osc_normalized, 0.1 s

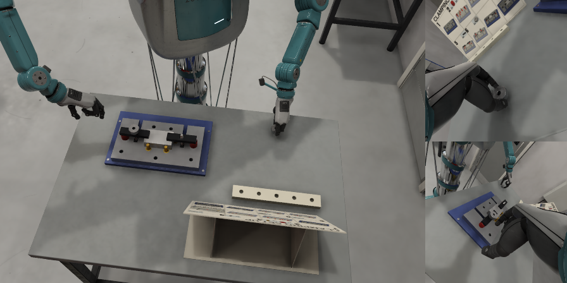R 211 -458 182, 0 0 -100, 40 92 0, 41, tips 15 8 124, 15 85 125, 6 43 74. L 430 159 22, 0 0 -100, -90 44 0, 19, tips 15 -22 124, 15 -67 125, 7 -45 62. Base. Camera 1033 -456 1180, -47 27 -84, 44 90 4

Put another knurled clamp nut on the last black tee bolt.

[0.000, 0.000, 0.000, 0.000, 0.000, 0.000, 0.14, 0.000, 0.000, 0.000, 0.000, 0.000, 0.000, 0.000, 0.000, 0.000, -0.001, 0.000, 0.017, 0.000, 0.000, 0.000, 0.91, 0.000, 0.000, 0.000, 0.000, 0.000, 0.000, 0.000, 0.000, 0.000, 0.000, 0.000, 0.000]
